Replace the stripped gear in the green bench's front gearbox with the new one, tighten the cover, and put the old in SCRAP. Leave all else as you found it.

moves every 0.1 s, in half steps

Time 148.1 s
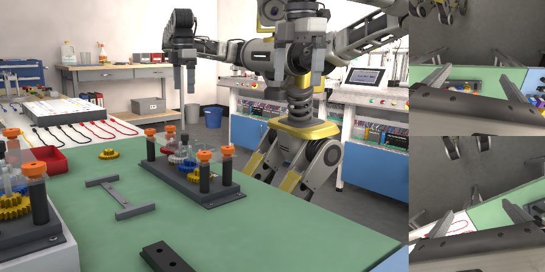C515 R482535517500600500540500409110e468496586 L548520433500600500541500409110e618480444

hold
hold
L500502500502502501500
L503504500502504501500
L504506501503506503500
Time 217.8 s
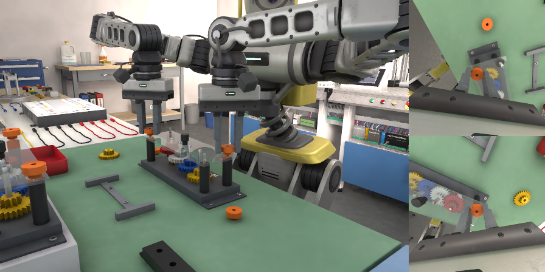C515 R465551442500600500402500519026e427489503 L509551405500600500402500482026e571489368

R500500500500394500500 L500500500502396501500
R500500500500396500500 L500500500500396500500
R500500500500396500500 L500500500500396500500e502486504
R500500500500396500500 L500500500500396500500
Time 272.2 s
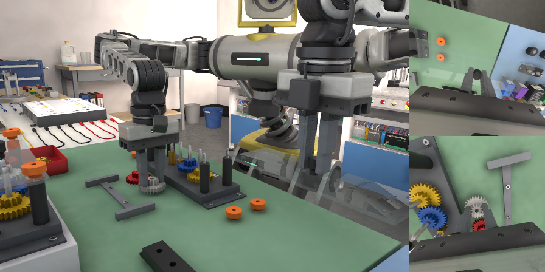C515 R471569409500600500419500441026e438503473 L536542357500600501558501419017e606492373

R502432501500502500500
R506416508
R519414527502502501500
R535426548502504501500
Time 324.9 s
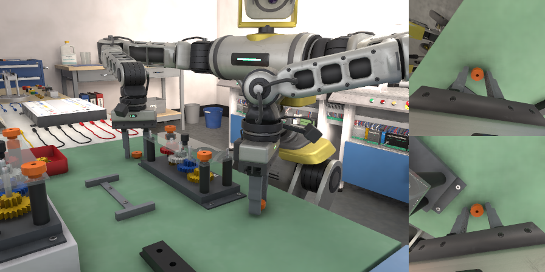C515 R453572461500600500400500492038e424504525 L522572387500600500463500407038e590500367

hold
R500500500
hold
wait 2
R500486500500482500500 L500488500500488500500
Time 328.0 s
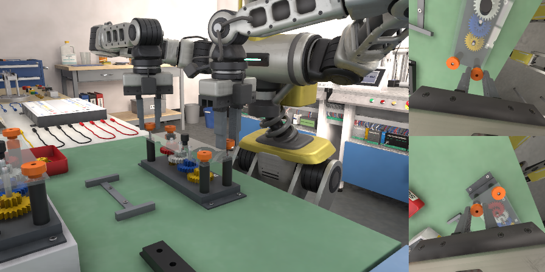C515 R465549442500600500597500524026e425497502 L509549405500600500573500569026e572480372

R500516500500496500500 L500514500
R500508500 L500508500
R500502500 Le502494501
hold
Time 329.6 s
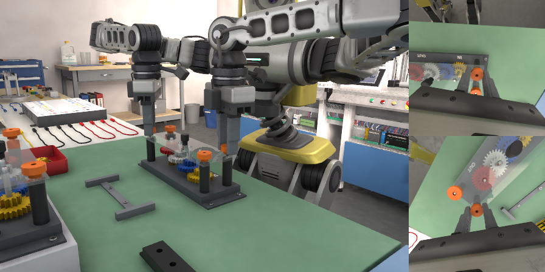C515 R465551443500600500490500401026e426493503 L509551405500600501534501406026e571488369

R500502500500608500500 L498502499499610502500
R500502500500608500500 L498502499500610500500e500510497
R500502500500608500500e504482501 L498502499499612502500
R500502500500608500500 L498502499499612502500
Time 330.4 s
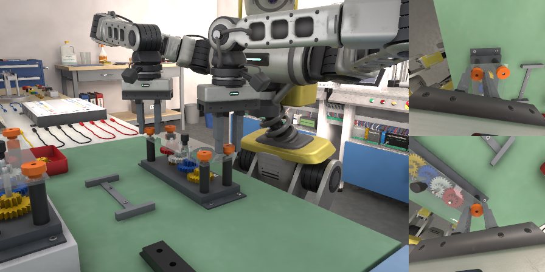C515 R465551442500600500401500514026e427488503 L509551405500600501403500474026e571493367

R500502500500608500500e506484500 L498502499499610502500
R500502500500608500500 L498502499499610502500
R500502500500608500500 L498502499499610502500
R500502500500608500500 L498502499499610502500e501506498
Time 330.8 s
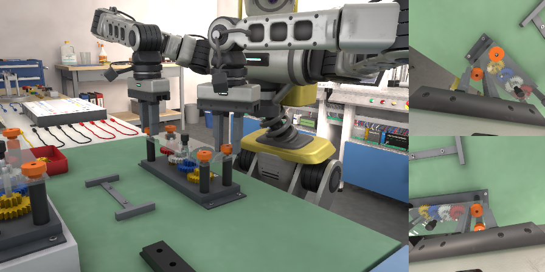C515 R465551442500600500442500581026e428485503 L509551405501600501416500554026e571496367

R500502500500608500500e507480498 L498502499499612502500
R500502500500608500500 L498502499499612502500
R500502500500608500500 L498502499499610502500
R500502500500608500500 L498502499499610502500
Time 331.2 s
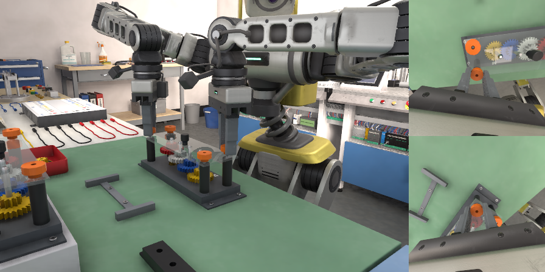C515 R465551442500600500518500598026e429481503 L509551405500600500482500598026e570497367

R500502500500600500515e508482499 L498502499499602502515e501508498
R500502500500564500509 L498502499500564500509
L500502500500524500500
hold
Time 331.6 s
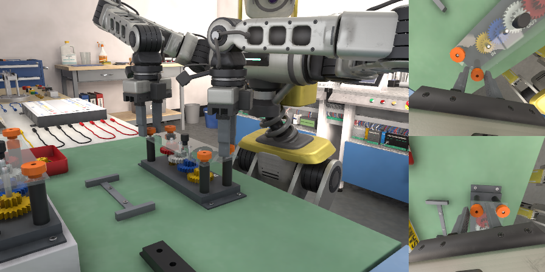C515 R465551443500600500562500578035e430479503 L509551405501600500531500595035e570499367

R500498500500492500500 L500500500500492503500
R498500499500454500500 L500500500502454501500
R498500499500412500500 L500500500500414500500
R500500500500394500500 L500500500500394500500e500484503
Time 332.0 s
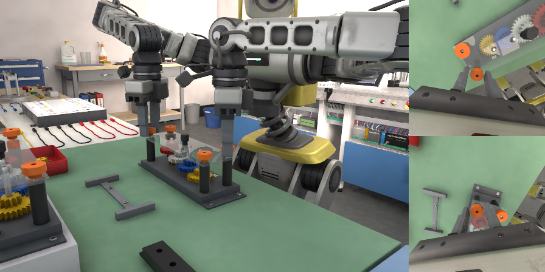C515 R465551442500600500542500591035e430481503 L509551405500600501509499600035e571499367

R500500500500390500500 L500500500500390500500
R500500500500390500500e496514499 L500498500500390500500
R500500500500390500500 L500500500500390500500
R500500500500390500500 L500500500502390501500
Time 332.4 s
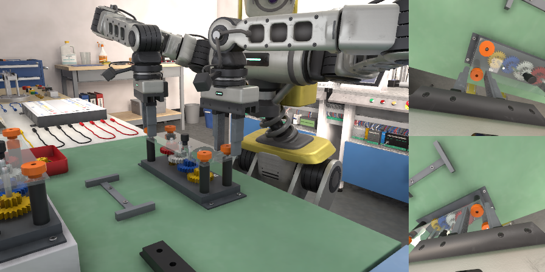C515 R465551442500600500453500588035e428484503 L509551405500600500426500567035e571496367

R500502500500390500500 L500500500502390501500e503486503
R500500500500390500500 L500500500501390498500
R500500500500390500500e497510500 L500500500501390498500
R500500500500390500500 L500500500500390500500
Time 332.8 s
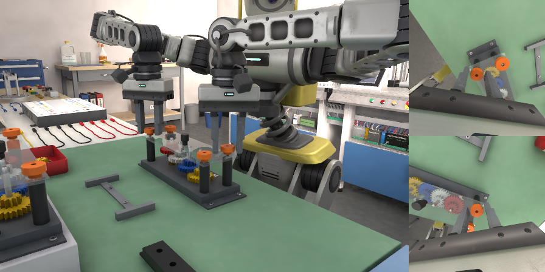C515 R465551442500600500403500526035e427488503 L509551405500600501400500492035e571494367

R500500500500390500500 L500500500500390500500
R500500500500390500500 L500500500500390500500e500486503
R500500500500390500500 L498500499500388500500
R500500500500390500500e498508499 L500500500500390500500
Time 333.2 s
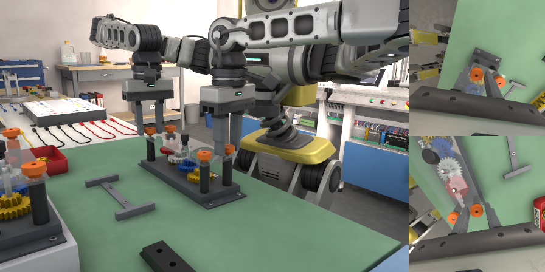C515 R465551442500600500416500446035e426491503 L509551405500600500439500421035e571491368

R500502500500390500500 L500500500502390501500
R501500498500390500500 L500500500502390501500e503486503
R500500500500390500500 L500500500503390500500
R500500500500390500500 L500500500501390498500
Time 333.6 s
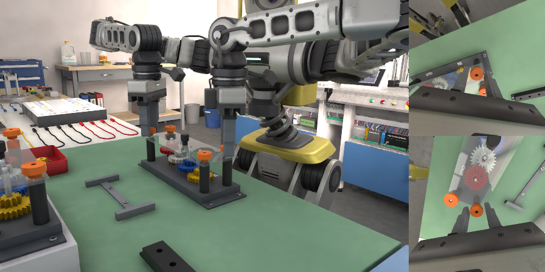C515 R465551442500600500482500402035e426493503 L509551405500600501516501401035e571489368

R500500500500390500500 L500500500500390500500e500484506
R500500500500390500500e499506502 L500500500500390500500
R500500500500390500500 L502500501500390500500
R500500500500390500500 L500500500500390500500
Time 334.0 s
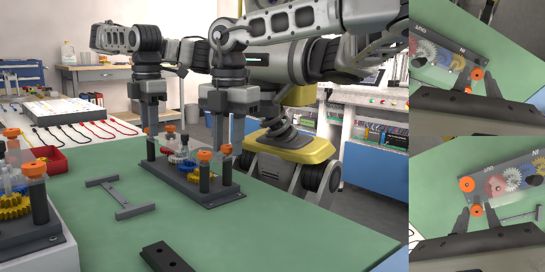C515 R465551442500600500551500414035e426495503 L509551405500600500578500437035e571486369

R500502500502390501500 L500500500500390500500e502484504
R500500500500390500500 L500500500502390501500
R500500500500396500500 L500500500502398501500
R500500500500434500500e500500500 L500500500500436500500
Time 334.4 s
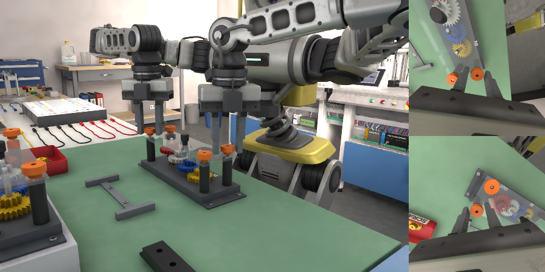C515 R465551442500600500599500488035e425498502 L509551405500600501598500522035e572483370

L500500500500476500500
R500500500
R500500500500500500465 L500500500500500500465
hold
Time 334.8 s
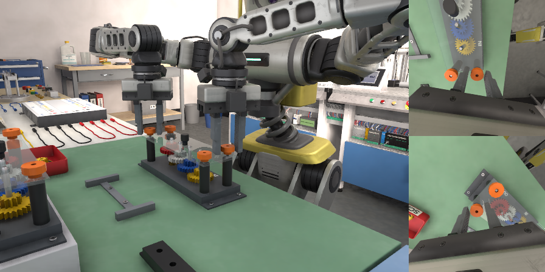C515 R465551442500600500600500498033e425497502 L509551405500600500595500532032e571483370

hold
R500500500
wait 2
R500500500500546500500 L500500500500546500500e497502500
R500500500500592500500 L500500500500592500500
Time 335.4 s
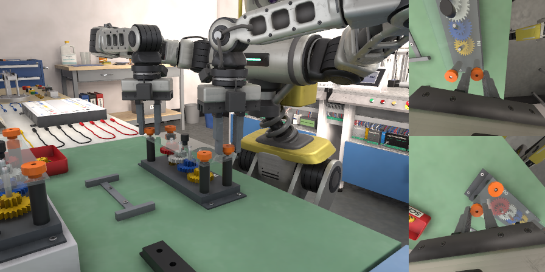C515 R465551442500600500600500495026e425497503 L509551405500600500596500529026e571483370

R500500500500610500500 L500500500500610500500
R500500500500610500500 L500500500500610500500e497512497
R500500500500610500500 L500500500500610500500
R500500500500610500500e503486500 L500500500499610502500
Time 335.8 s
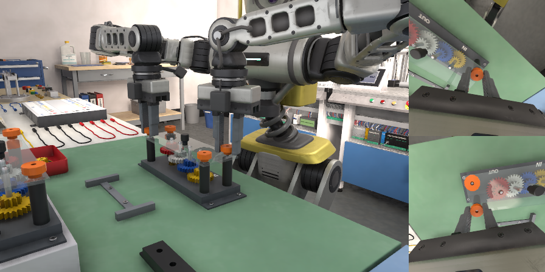C515 R465551442500600500557500418026e425496503 L509551405500600501581500442026e571486369

R500500500500610500500 L500500500499612502500
R500500500500610500500 L500500500500612500500
R500500500500612500500e503486500 L500500500500610500500e498510499
R500500500500612500500 L500500500499610502500
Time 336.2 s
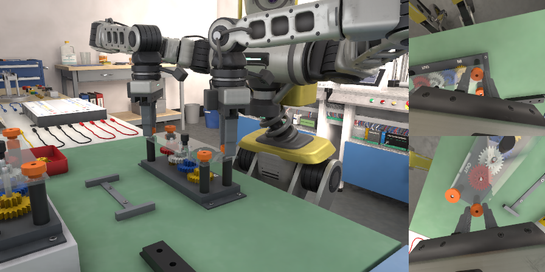C515 R465551443500600500478500403026e426493503 L509551405500600501512501401026e571489368

R500500500500610500500 L500500500499610502500
R501500498500610500500 L500500500499610502500
R501500498500610500500e503484500 L500500500499610502500e500506500
R501500498500610500500 L500500500499612502500
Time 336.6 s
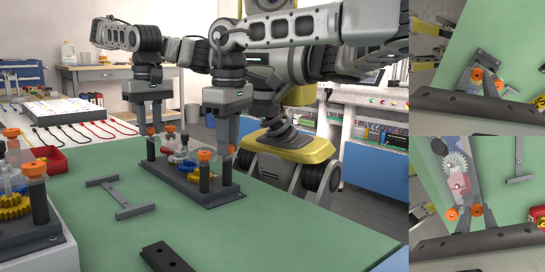C515 R465551443500600500413500450026e427490503 L509551405500600501435501424026e571492368

R501500498500610500500 L500500500499612502500
R500500500500612500500 L498500499499610502500
R500500500500612500500e504484501 L498500499499610502500e498506499
R500500500500610500500 L498500499499610502500
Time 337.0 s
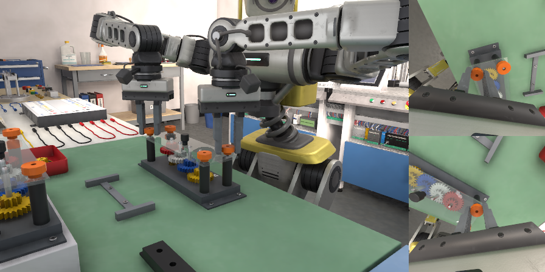C515 R465551443500600500405500530026e427488503 L509551405501600501400501496026e571494367

R498500499500610500500 L498500499499610502500
R498500499500610500500e506482500 L498500499499610502500
R498500499500610500500 L498500499499612502500
R498500499500610500500 L498500499500612503500e503506500
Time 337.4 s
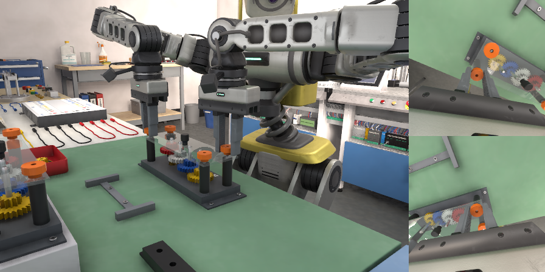C515 R465551443500600500457500590026e428484503 L509551405501600500430500571026e570497367

R498500499500612500500 L498500499500610503500
R498500499500612500500 L498500499499610502500
R498500499500610500500e508478499 L498500499499610502500
R500500500500602500515 L498500499502604501515
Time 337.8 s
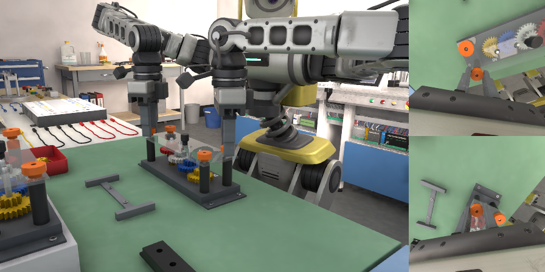C515 R465551442500600500538500593026e430481503 L509552405500600500505500600026e570499367

R500500500500564500509 L498500499500564500509
R499500502500524500500 L498500499499522502500
hold
R500500500500492500500 L502500501502494501500
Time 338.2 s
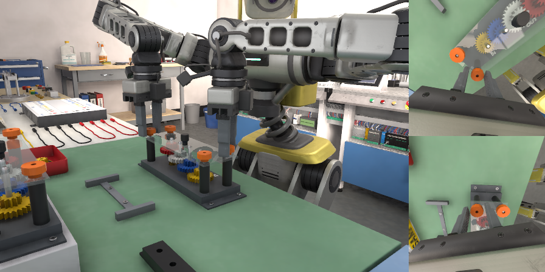C515 R465551443500600500563500578035e430479503 L509552405500600500533500594035e570499366

R500500500500454500500 L502500501500454500500e502488501
R500500500500412500500 L500500500500412500500
R500500500500392500500 L499500502501394498500
R500500500500390500500 L500500500503390500500
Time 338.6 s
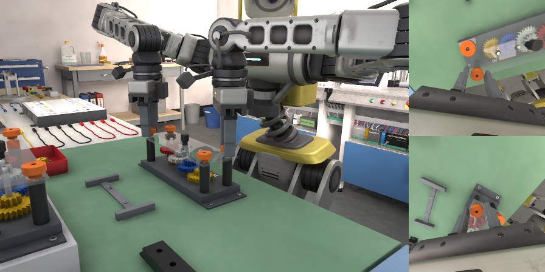C515 R465551443501600500514500599035e429482503 L509552405500600500480500598035e570498367

R500500500500390500500e496512499 L500500500500390500500e502486501
R500500500500390500500 L500500500500390500500
R500500500500390500500 L500500500500390500500
R500502500500390500500 L500500500500390500500e502488501
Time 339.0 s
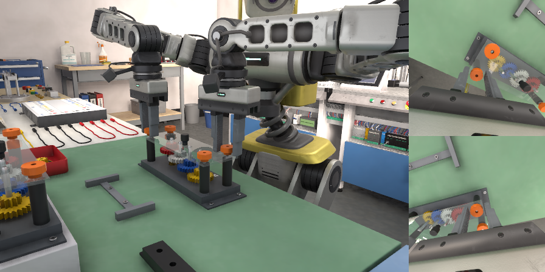C515 R465551443500600501437500577035e428486503 L509552405500600500415500552035e571496367

R500500500500390500500 L500500500500390500500
R500500500500390500500e497510500 L500500500500390500500
R500500500498390499500 L500500500500390500500
R500500500500390500500 L500500500502390501500e503486503
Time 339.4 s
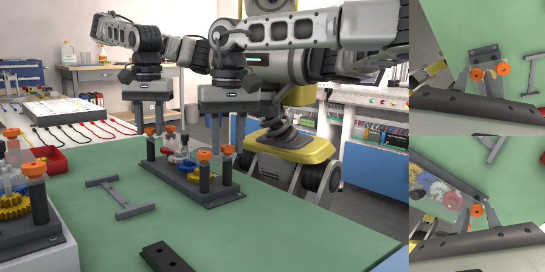C515 R465551442500600500400500506035e427489503 L509552405500600500404500473035e571494367

R500500500500390500500 L500500500502390501500
R501500498500390500500 L500500500501390498500
R500500500500390500500 L502500501501390498500e500488503
R500500500500390500500e497510500 L500500500500390500500
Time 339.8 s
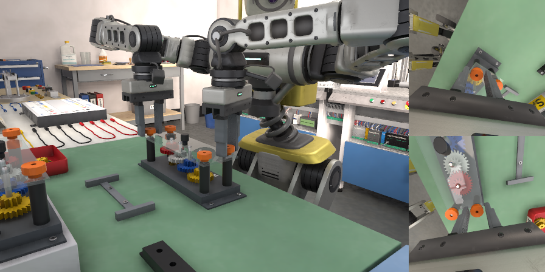C515 R465551442500600500428500431035e426492503 L509552405500600500455500411035e571491368

R500500500500390500500 L500500500500390500500
R500500500500390500500 L500500500502390501500
R500500500500390500500e499508502 L500500500502388501500e502486504
R500500500500390500500 L500500500500388500500
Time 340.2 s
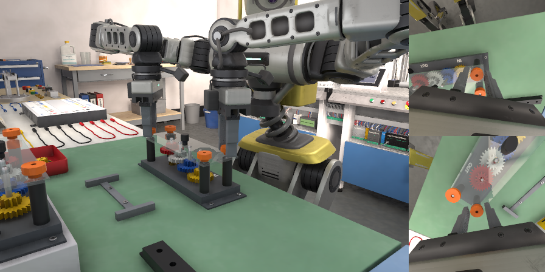C515 R465551442500600500491500400035e426494503 L509552405500600500525500403035e571488369

R500500500500390500500 L500498500500390500500
R500502500501390498500e500508497 L500500500502390501500
R500500500500390500500 L500500500502390501500e505484504
R500500500500390500500 L500500500501390498500
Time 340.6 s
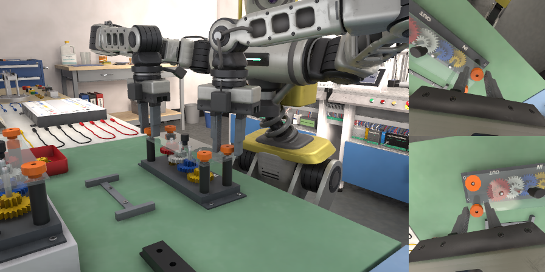C515 R465551442500600500575500433035e425496503 L509552405499600500593501463035e571485369

R500500500500390500500 L500500500501390498500
R498500499500396500500 L500500500500398500500e500484506
R500500500500434500500 L500500500500436500500
L500500500500476500500
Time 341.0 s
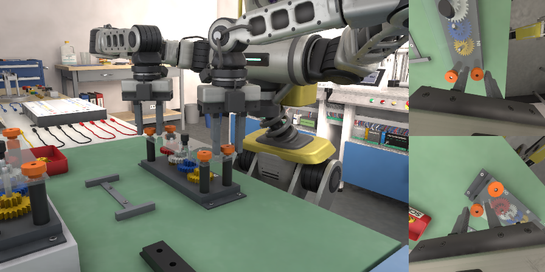C515 R465551442500600500600500496035e425498502 L509552405500600500596500529035e571483371

hold
R500500500500500500465 L500500500500502500465
L500500500500502500500
hold
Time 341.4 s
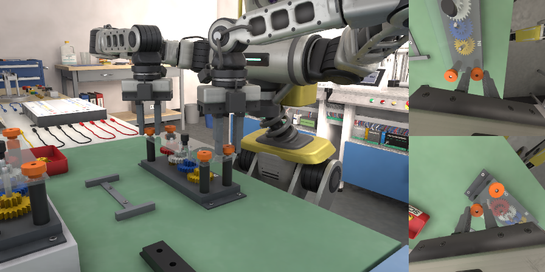C515 R465551442500600500600500498026e425498502 L509552405500600500595500531026e571483370

hold
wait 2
R500500500500546500500 L500500500500546500500
R500500500500592500500e502488501 L500500500500592500500
R500500500500610500500 L500500500500608500500
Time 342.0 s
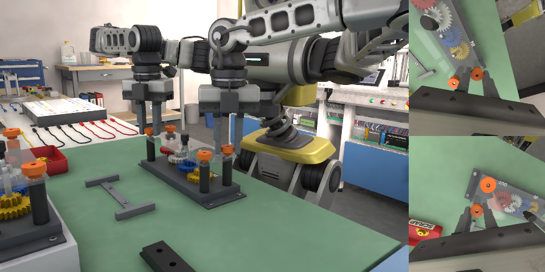C515 R465551442500600500594500465026e425497503 L509552405500600500600500498026e571484370

R500500500500610500500 L500500500500610500500e501512496
R500500500500610500500 L500500500500610500500
R500500500500610500500e503486500 L500500500500610500500
R500500500500610500500 L500500500500610500500
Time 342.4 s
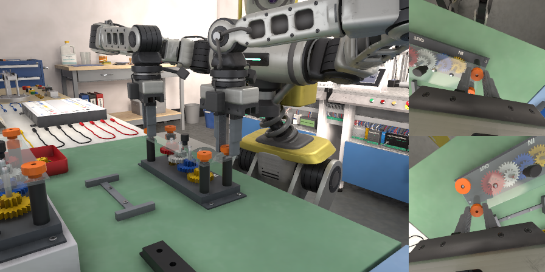C515 R465551442500600500528500404026e426495503 L509552405500600500559500419026e571487369

R500500500500610500500 L500500500499610502500e498510499
R500500500500610500500 L500500500499610502500
R500500500500610500500 L500500500500610500500
R500500500500610500500e503484500 L500500500500610500500e498510499
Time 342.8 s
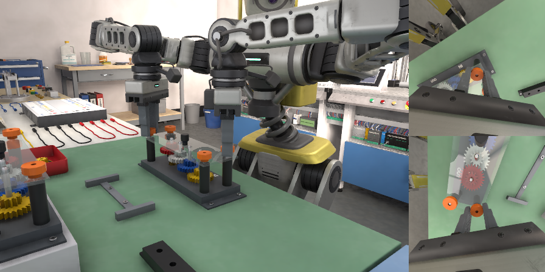C515 R465552443500600500449500414026e426493503 L509552405500600500481500402026e571490368

R500500500500612500500 L500500500500610500500
R501500498500612500500 L500500500500610500500
R501500498500610500500 L500500500500610500500
R500500500500610500500e504484501 L500500500499610502500e500506500
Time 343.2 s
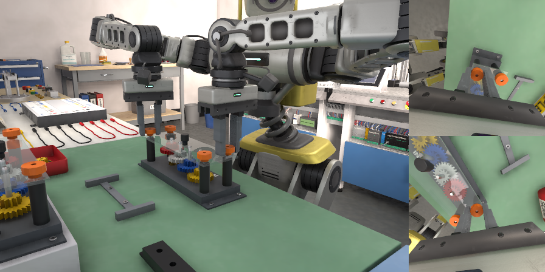C515 R465552443500600500402500479026e427490503 L509552405500600501415500447026e571493367

R500500500500610500500 L498500499499610502500
R500500500500610500500 L498500499499612502500
R500500500500610500500 L498500499499610502500
R500500500500610500500e506482500 L498500499499610502500e501506498
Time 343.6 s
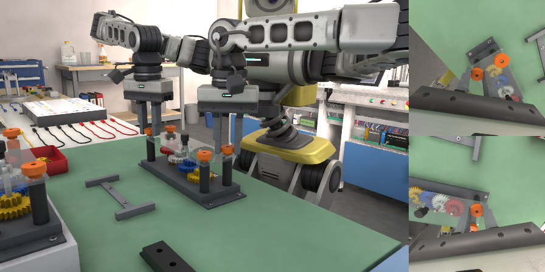C515 R465552443500600500418500558026e427488503 L509552405500600501404500527026e571495367

R500500500500610500500 L498500499499610502500
R500500500500610500500 L498500499499610502500
R498500499500610500500 L498500499499610502500e501506498
R498500499500610500500 L498500499499610502500
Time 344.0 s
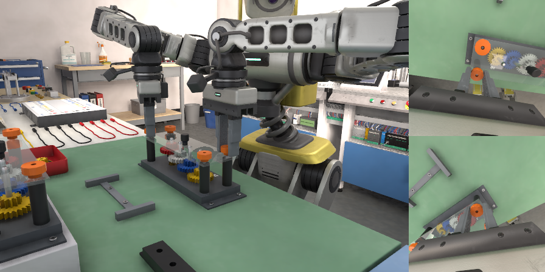C515 R465552442500600500487500599026e428484503 L509552405501600501454500589026e570497367

R500500500500612500500e508480499 L498500499499610502500
R500500500500612500500 L498500499499610502500
R500500500500602500514 L498500499499604502515
R500500500500564500509 L498500499499566502509
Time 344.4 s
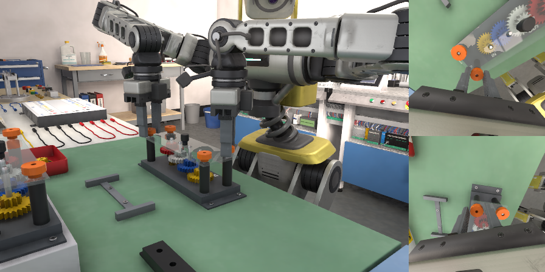C515 R465552442500600500554500584035e430480503 L509552405500600500522500597028e570499367

hold
hold
R500500500500492500500 L500500500502494501500e500490503
R500500500500458500500 L500500500502458501500
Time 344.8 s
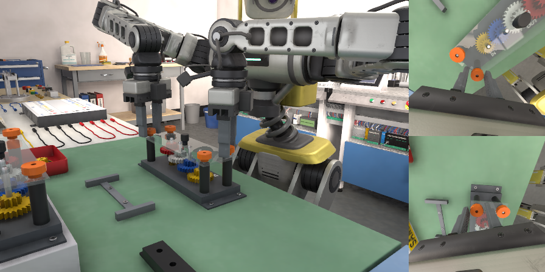C515 R465552442500600500558500582035e430480503 L509552405499600500527500596035e571499367

R500500500500420500500 L500500500500418500500
R500500500500400500500 L502500501501402498500
R498500499500396500500e496512499 L500500500501400498500
R500500500500396500500 L500500500500398500500
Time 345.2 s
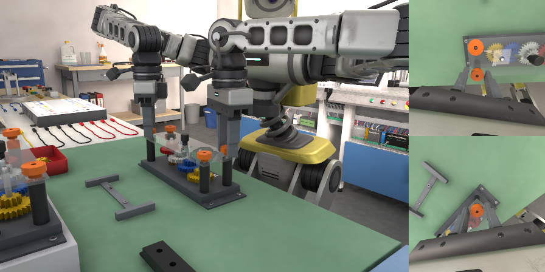C515 R465552442500600500488500599035e429483503 L509552405500600501457500590035e571498367

R500500500500396500500 L499500502500398500500e497486503
R500500500500398500500 L500500500500398500500
R500502500500398500500 L500500500500398500500
R500500500500396500500e497510500 L500500500500398500500e502490501
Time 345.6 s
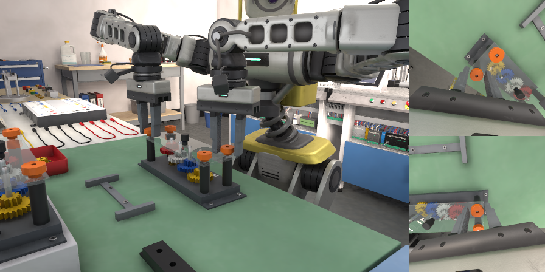C515 R465552442500600500429500570035e428487503 L509552405500600500410500544035e571496367

R499500502500396500500 L500500500500398500500
R500498500498398499500 L500498500500398500500
R500500500500398500500 L500500500502398501500e500490503
R500502500500396500500 L500500500502398501500
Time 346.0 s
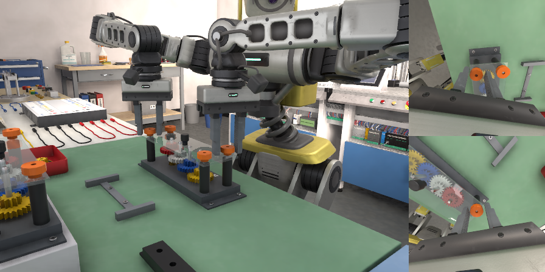C515 R465552443500600500400500501035e427489503 L509552405500600500405500469035e571494367

R501502498500396500500 L502500501500398500500
R500500500500398500500e497506500 L500500500501398498500e500488503
R500500500500398500500 L500500500501400498500
R500500500500396500500 L500500500500400500500
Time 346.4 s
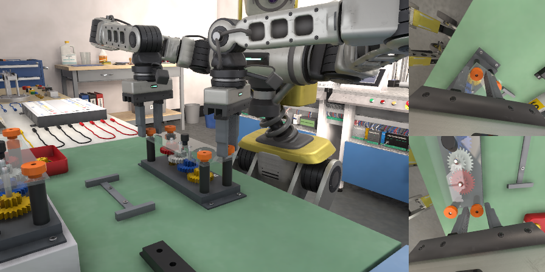C515 R465552442500600500435500424035e426491503 L509552405500600500461500408035e571491368

R500500500500396500500 L500500500500398500500e500490503
R500500500500396500500 L500500500500398500500
R500500500500398500500e499506502 L500500500502398501500e502486504
R500500500500398500500 L500500500502398501500
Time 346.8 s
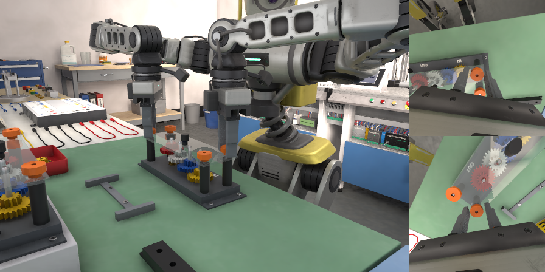C515 R465552442500600500507500400035e426494503 L509552405500600500535500406035e571489368

R500500500500396500500 L500500500500398500500
R500500500501396498500 L500500500500398500500e499486504
R500500500500398500500 L500500500500398500500
R500500500500398500500 L500500500502398501500
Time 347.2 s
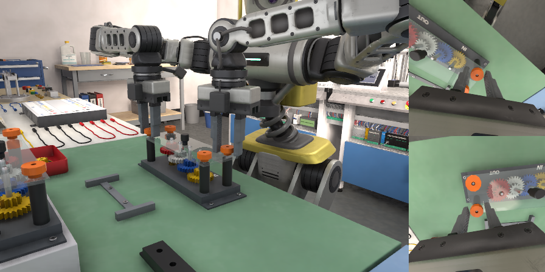C515 R465552443500600500575500433035e425496503 L509552405500600500590500457035e571486369

R500500500500396500500e498504499 L500500500502398501500e505486504
R500500500500396500500 L500500500500398500500
R500500500500404500500 L502500501501406498500
R500500500500440500500 L500500500500442500500
